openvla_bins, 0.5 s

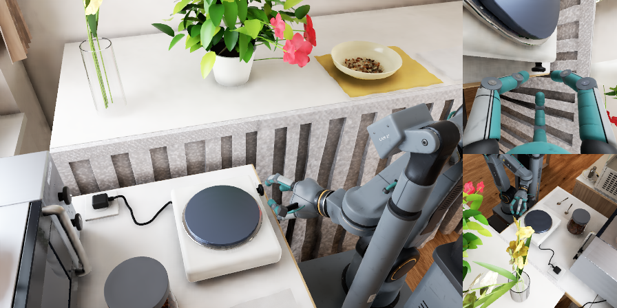R 113 95 944, -59 -7 80, 28 -95 12, 42, tips 0 -29 147, 25 15 147, -25 15 147. Camera 767, 0 -74 -67

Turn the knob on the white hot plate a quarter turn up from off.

124 128 136 129 128 128 75 128 128 128 128 128 128 128 128 128
